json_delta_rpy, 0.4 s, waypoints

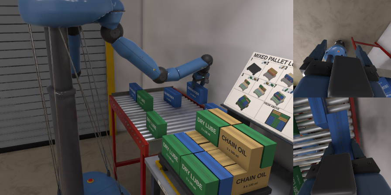R 677 -320 182, 22 41 -88, 92 -38 6, 55. L 252 658 87, 0 0 -100, 94 -34 0, 94. Base. Camera -655 -1288 687, 63 70 -34, 74 -67 1

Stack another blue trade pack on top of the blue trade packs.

{"right": {"position": {"x": -93.9, "y": -4.8, "z": 91.8}, "rotation": {"roll": 3.5, "pitch": -13.6, "yaw": -8.4}, "grip": 0.48}, "left": {"position": {"x": -0.6, "y": 0.3, "z": 0.2}, "rotation": {"roll": 0.0, "pitch": -0.1, "yaw": 0.0}}, "base": {"forward": -0.2, "left": -0.1, "turn_left": 0.0}}
